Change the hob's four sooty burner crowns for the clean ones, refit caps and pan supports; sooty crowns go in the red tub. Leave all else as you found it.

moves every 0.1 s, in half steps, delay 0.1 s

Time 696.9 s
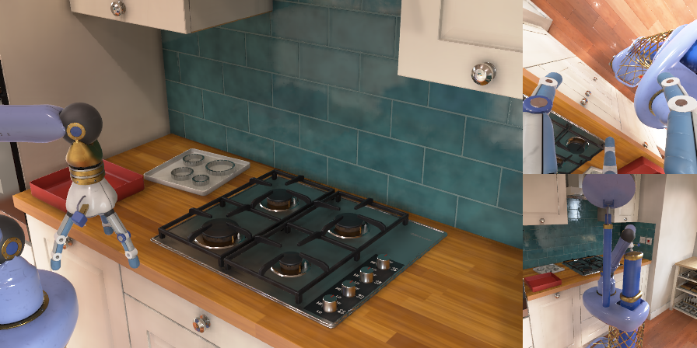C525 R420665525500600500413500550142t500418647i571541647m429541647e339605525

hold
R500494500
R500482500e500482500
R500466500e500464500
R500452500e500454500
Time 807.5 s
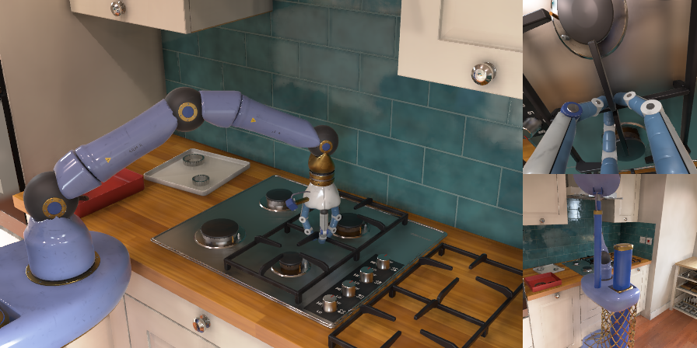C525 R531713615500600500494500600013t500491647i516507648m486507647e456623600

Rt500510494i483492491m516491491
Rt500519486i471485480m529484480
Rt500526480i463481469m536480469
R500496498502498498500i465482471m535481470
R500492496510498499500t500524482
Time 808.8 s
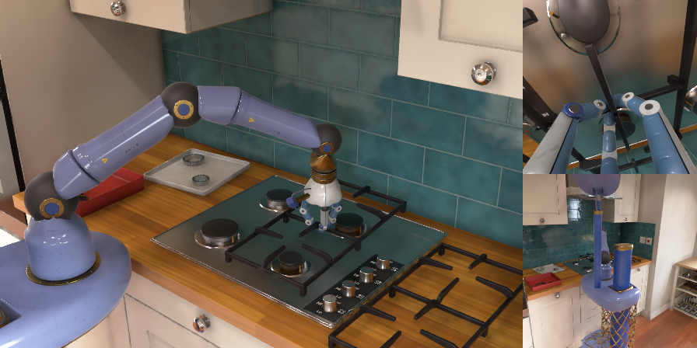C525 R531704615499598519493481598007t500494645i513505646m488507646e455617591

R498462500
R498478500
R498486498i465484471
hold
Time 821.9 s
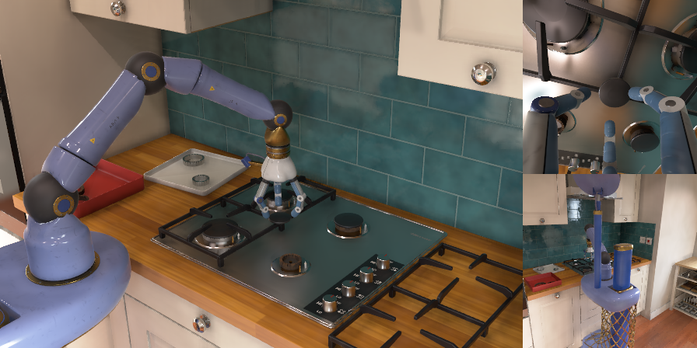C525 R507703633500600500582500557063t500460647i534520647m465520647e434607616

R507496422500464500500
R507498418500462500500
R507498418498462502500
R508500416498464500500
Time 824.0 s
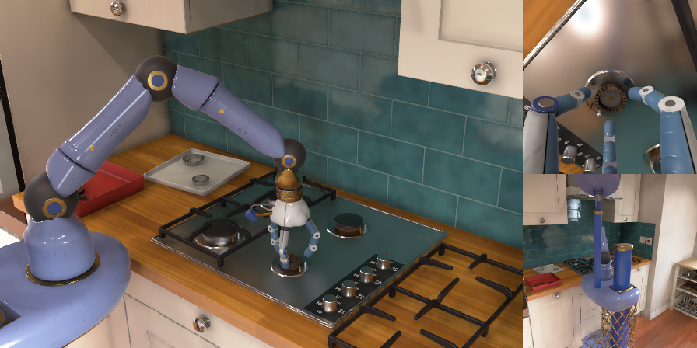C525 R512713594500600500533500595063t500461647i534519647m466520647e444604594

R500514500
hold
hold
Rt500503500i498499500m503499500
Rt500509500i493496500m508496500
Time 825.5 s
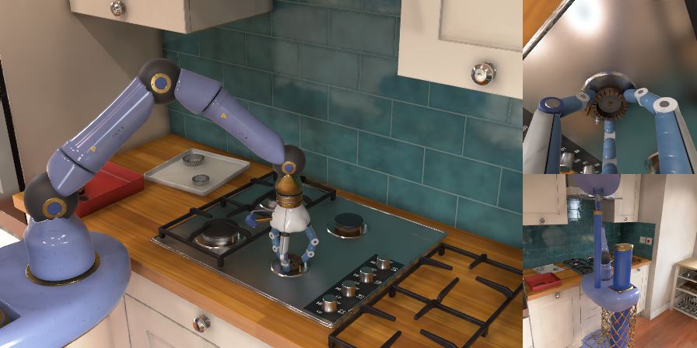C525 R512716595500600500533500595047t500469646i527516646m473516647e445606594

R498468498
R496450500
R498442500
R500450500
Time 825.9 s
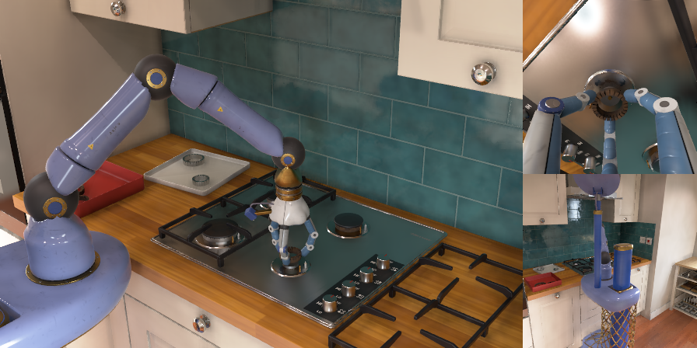C525 R511710594500600500533500595047t500469646i527516646m473516647e442603595

R500464502
R500482502
hold
hold
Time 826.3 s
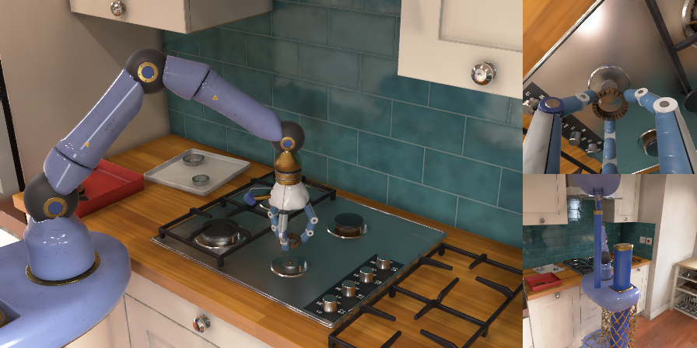C525 R511702595500600500533500595047t500469646i527516646m473516647e439600594

R478500516
R453500534500498500500
R431498552
R418500561500496502500
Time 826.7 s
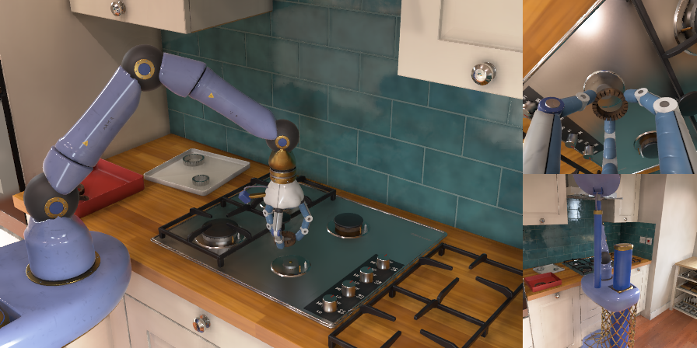C525 R506702598500600500532500595047t500469646i527516646m473516647e436597595

R410500564
R408498566
R410498564500498500500
R412498562
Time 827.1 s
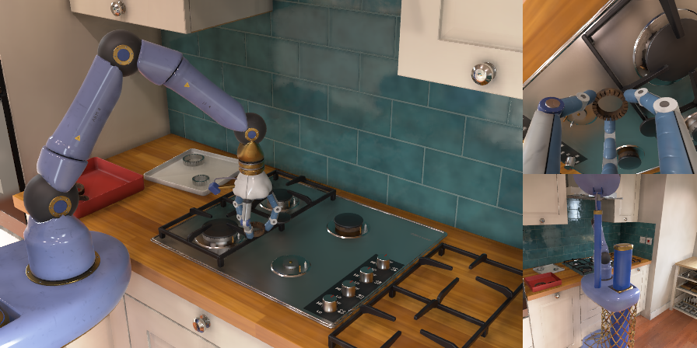C525 R488702611500600500530500595047t500469646i527516646m473516647e424590598

R414498564500496502500
R414498566
R411500570500498502500
R412498566500498502500
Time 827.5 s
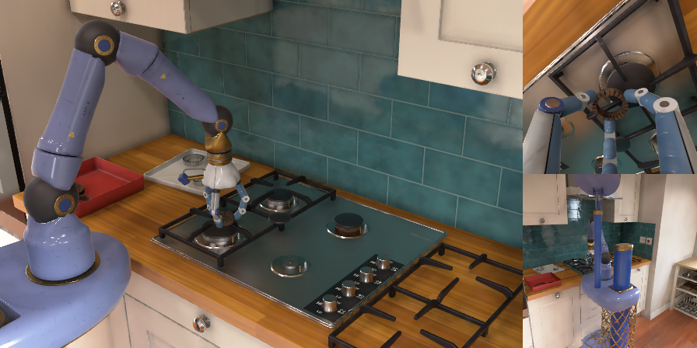C525 R469702625501600500528500596047t500469646i527516646m473516647e413585599

R410500566500496502500
R410502566
R411500568
R412498566502498502500e463498515
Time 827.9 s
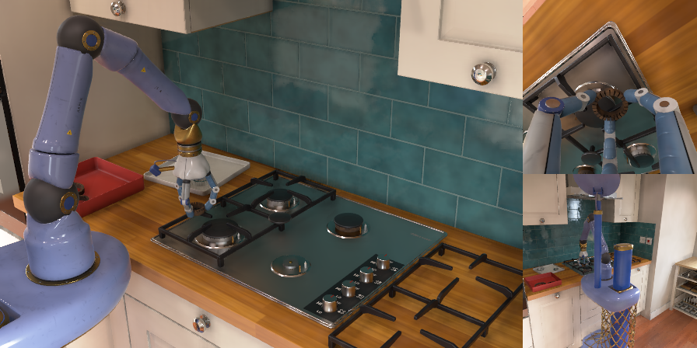C525 R450702639501600499527501596047t500469646i527516646m473516647e404583601

R412498566502496502500
R412498566
R414498564500498500500
R412498564500496500500
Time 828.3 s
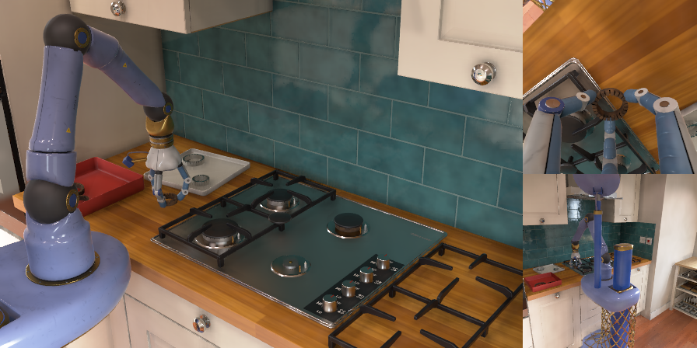C525 R431701653500600500525500597047t500469646i527516646m473516647e396583604

R412500562
R410500564502498502500
R412502564502498502500
R410500564502496502500
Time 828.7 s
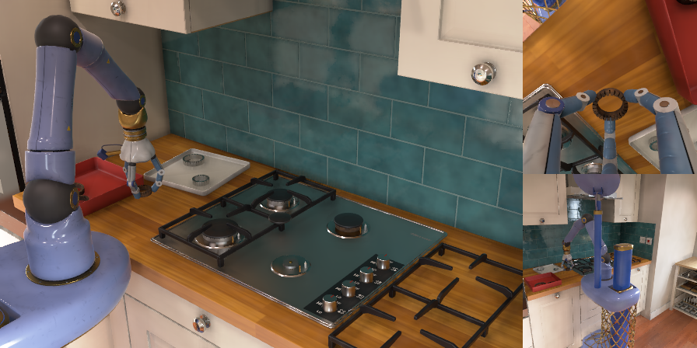C525 R412701667501600499523501597047t500469646i527516646m473516647e390585610

R410500564
R412498562500498500500
R419498557500498500500
R427498554502496500500
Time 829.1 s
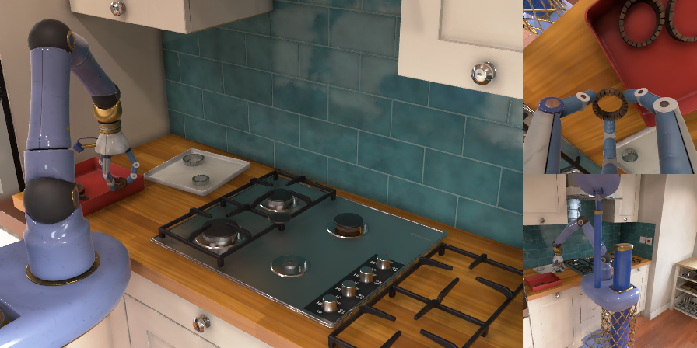C525 R393701680500600499522501598047t500469646i527516646m473516647e384588617

R446500541
R463502529
R481500514
hold
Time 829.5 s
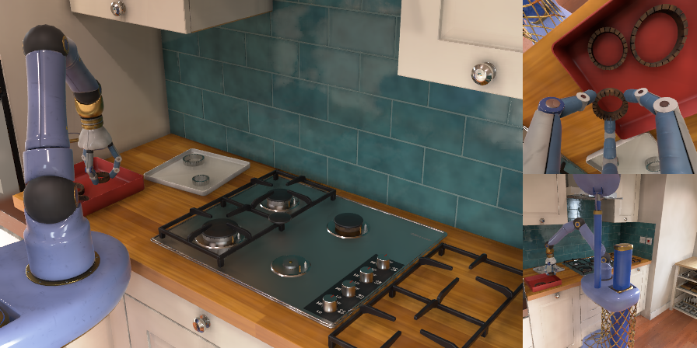C525 R380702689501600499520501598047t500469646i527516646m473516647e379592622

hold
hold
Rt500507498m511494495
hold
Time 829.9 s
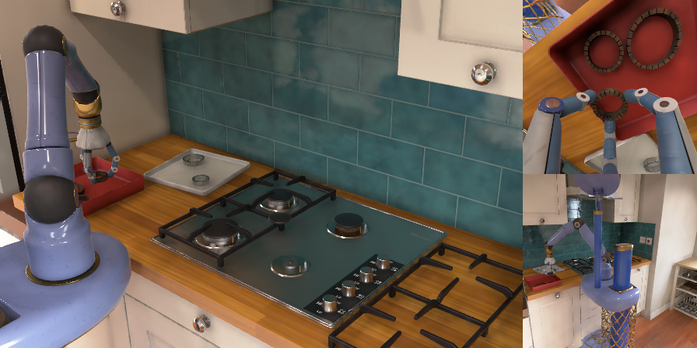C525 R379702690500600500520500598047t500469646i527516646m473516647e379592623

hold
R500524500
R500548502
R500560502
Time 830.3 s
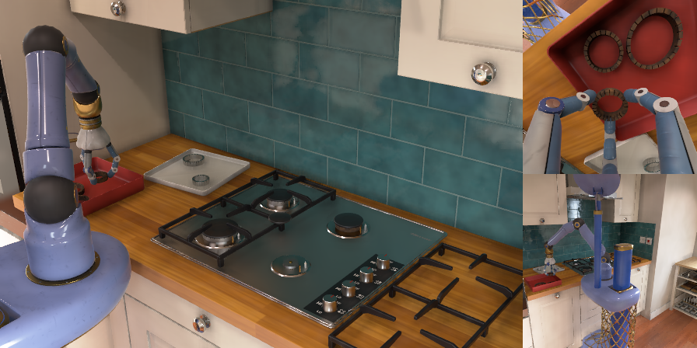C525 R379703690500600500520500598047t500469646i528515646m473516646e379593623

R500560500e491524529
R500546498e492520521
R500530498e497514514
R500514500i488495496m510494497
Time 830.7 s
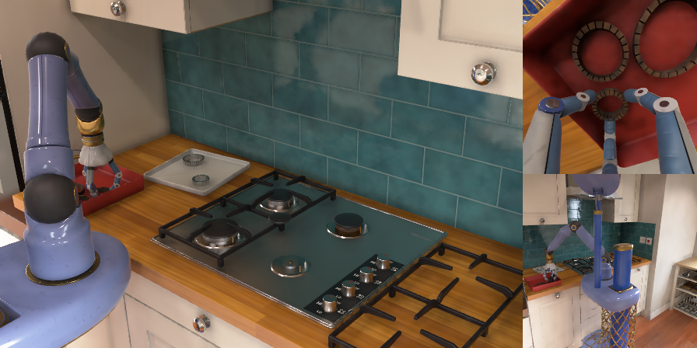C525 R379715690500600499520501598047t500469646i528515646m473516646e377598629

R500504500t500506499i491496497m508495498
Rt500502499i497499499m503498499
Rt500499500i501500500m500501500
Rt500499500i501500500m499501500
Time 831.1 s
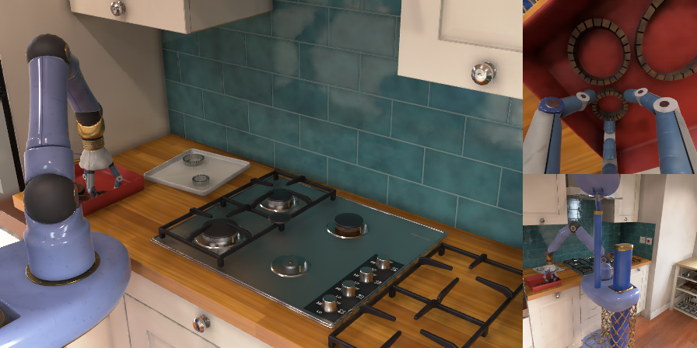C525 R379717690500600500520500598047t500469647i528516646m472516646e377599630

Rt500498500i502501500m499501500
Rt500498500i502501500m498501500
Rt500497500i503502500m497502500
Rt500497500m498501500
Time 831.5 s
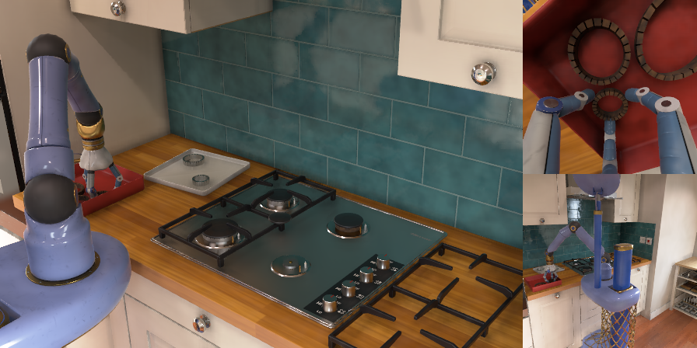C525 R379717690500600500520500598052t500466647i530517647m471517646e377599630

Rm498501500
hold
Rt500499500
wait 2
R498476498
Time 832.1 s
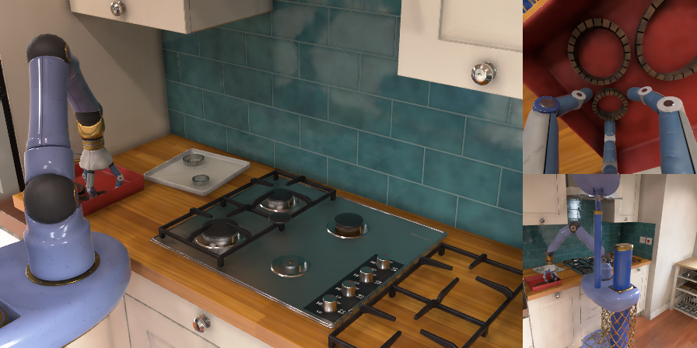C525 R379717690500600500520500598058t500463647i532518647m468519646e377599630

R500448498
R516426503
R537424511t500498500i502501500m498501500
R566450520
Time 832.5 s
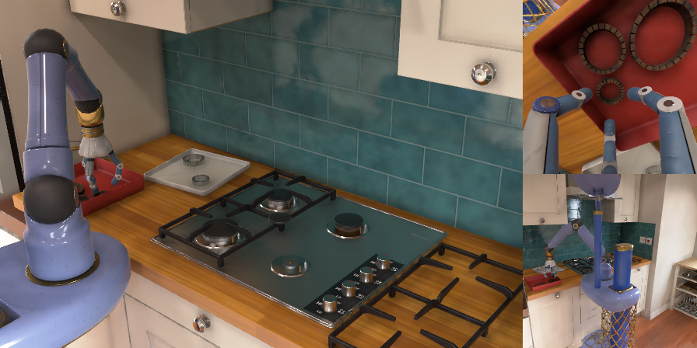C525 R381706690500600500520500598059t500463647i532518647m468519647e378595626

R588482526
R598500531i501501500
R598502531
R600500531
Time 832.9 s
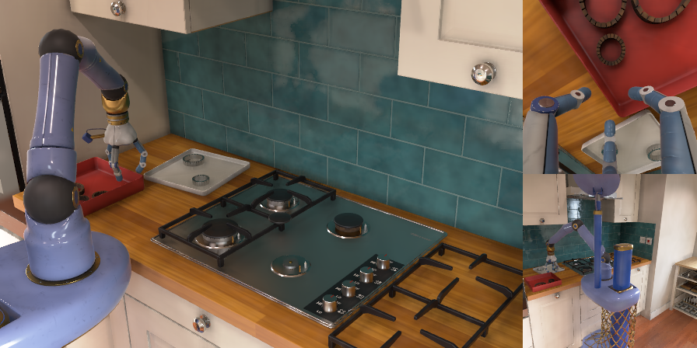C525 R399702696500600499520501598062t500461647i534519647m466519647e386596627

R601498533
R602500531
R602500529
R602500529
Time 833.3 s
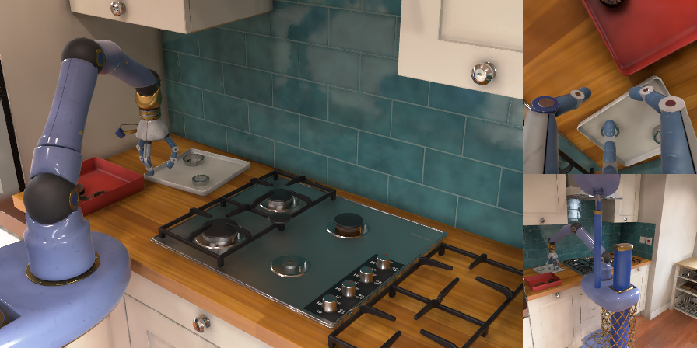C525 R421702703500600499520501598063t500461647i534520647m466519647e396602633

R598502529
R590502528
R580500527
R562500522
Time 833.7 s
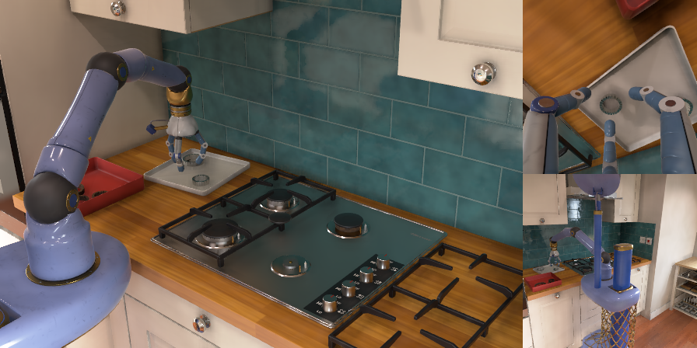C525 R441702710500600499520501598063t500461647i534520647m466519647e407613639

R541500514
R522500506
hold
hold
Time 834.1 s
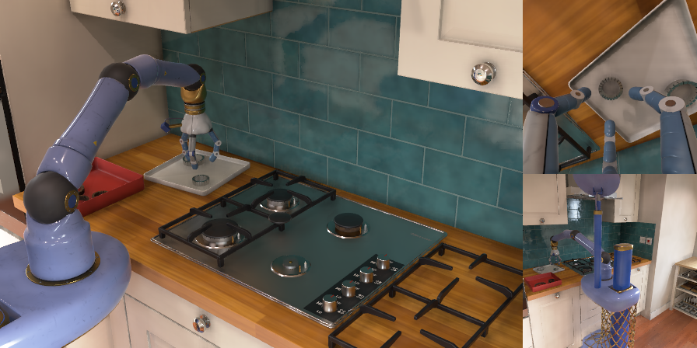C525 R449702712500600499520501598063t500461647i534520647m466519647e413620642

hold
hold
R500524502
R500548504
R500562502
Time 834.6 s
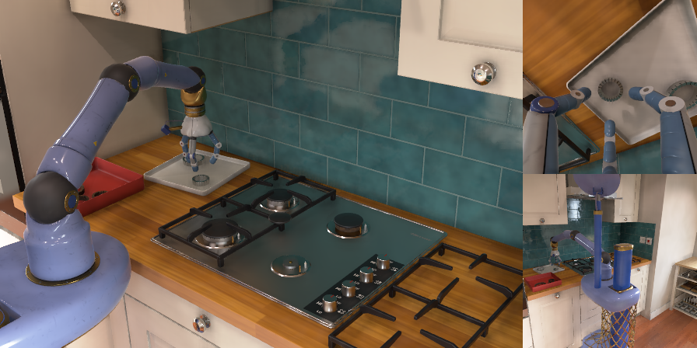C525 R449705713500600500520500598063t500461647i534520647m466519647e413621642

R498558500
R498546498
R500530500
R502514500
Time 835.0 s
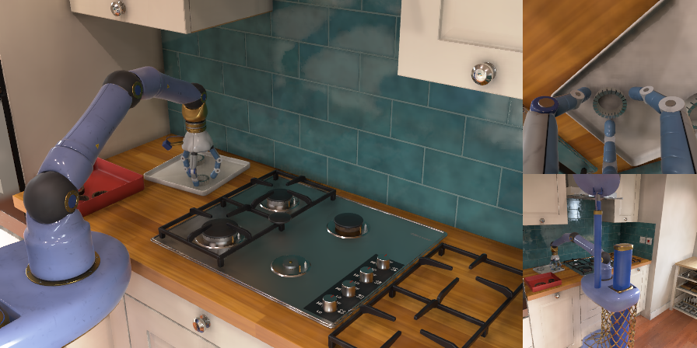C525 R448716713500600499520501598063t500461647i534520647m466519647e413625644

hold
hold
Rt500503500i497499500m502499500
Rt500508500i493496500m507496500
Rt500512500i489494500m510494500
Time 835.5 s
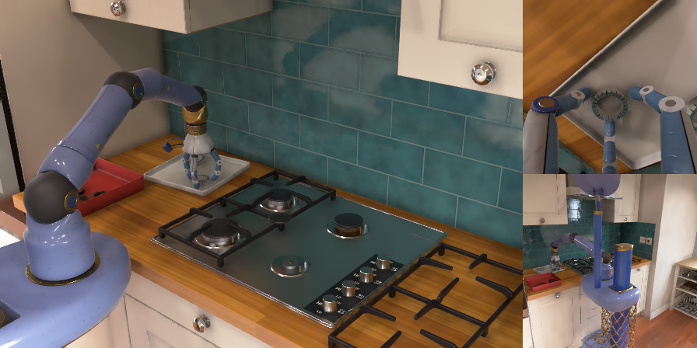C525 R449717713500600500520500598060t500463647i534519647m467519647e414626645

Rt500502500i497498500m503498500
Rt500504498i494497498m506497498
Rt500507497i490494496m510494496
Rt500508497i489494496m510494496
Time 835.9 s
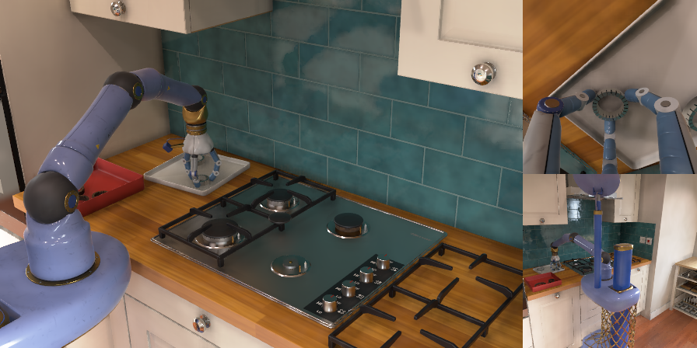C525 R449717713500600500520500598049t500468646i529516646m472516646e414626645

hold
R500496500i490495497
R500484500t500507498
R500466500
R500446502
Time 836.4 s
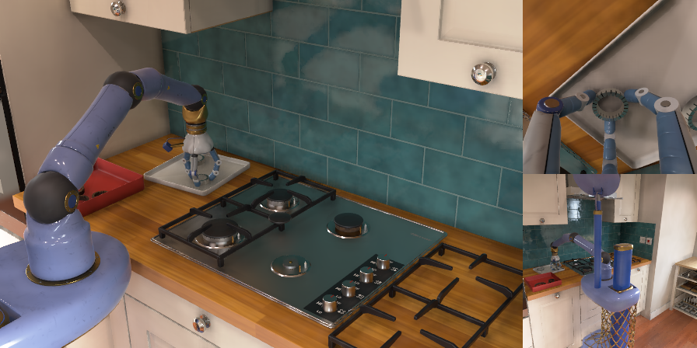C525 R449716713500600500520500598048t500469646i528516646m473516646e414626644

R502434502
R502442502
R500458500
R500478500
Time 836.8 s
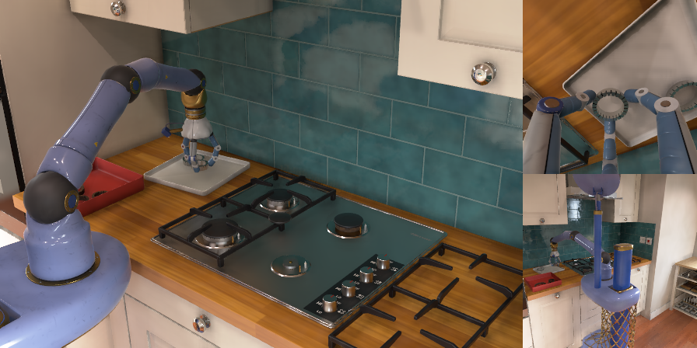C525 R449704713500600500520500598048t500469646i528516646m473516646e413621642

hold
R500500500
hold
hold
B500494500
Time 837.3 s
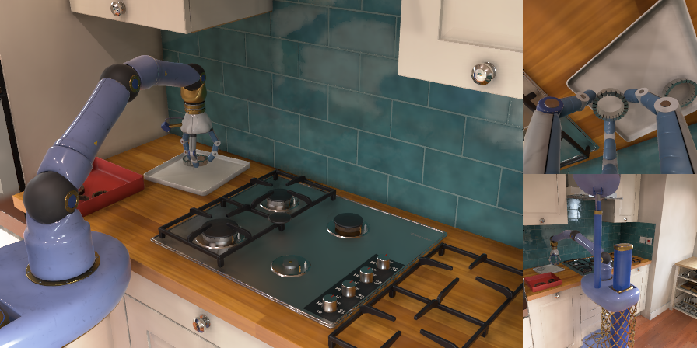C525 R449702713500600500520500598048t500469646i528516646m473516646e413621642

B500484500
B500473500
B500462500
B500453500
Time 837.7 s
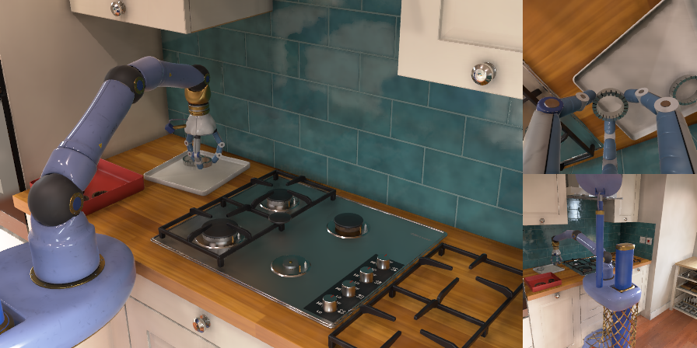C525 R453702709500600500520500598048t500469646i528516646m473516646e418621638

B500447500
B500442501
B500442501
B500441500
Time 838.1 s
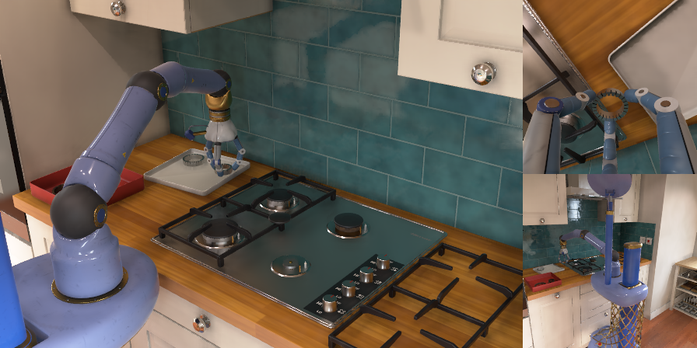C525 R470702695500600500520500598048t500469646i528516646m473516646e434621624

B500445500
B500451500
B500460500
B500470500
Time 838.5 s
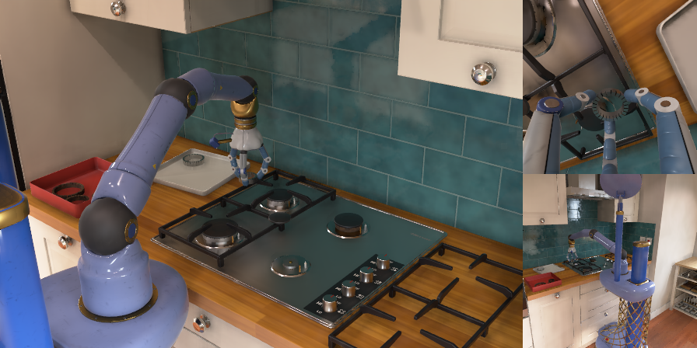C525 R487702679500600500520500598048t500469646i528516646m473516646e451621608

B500481500
hold
hold
hold
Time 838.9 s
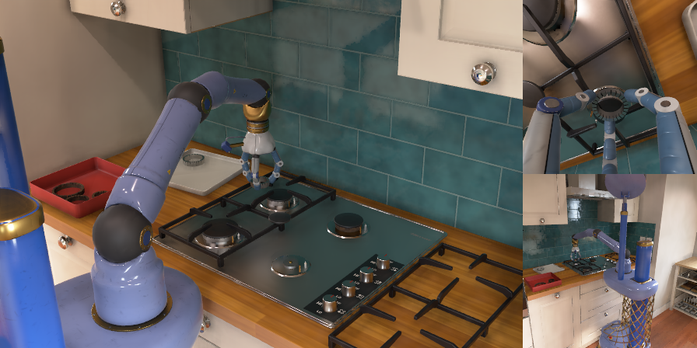C525 R494702673500600500520500598048t500469646i528516646m473516646e458621602

hold
hold
hold
hold
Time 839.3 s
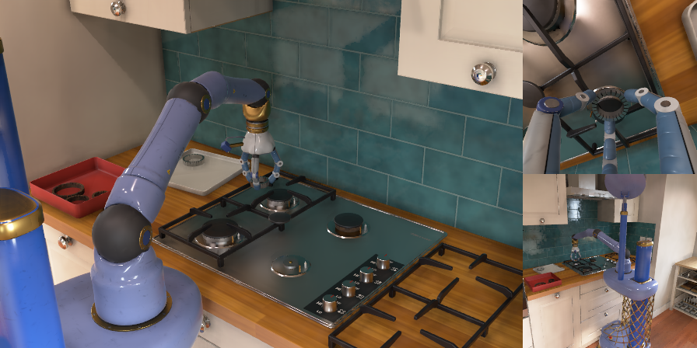C525 R493702674500600500520500598048t500469646i528516646m473516646e458621602

hold
R507498470500502500500
R514498439
R518496409500504500500
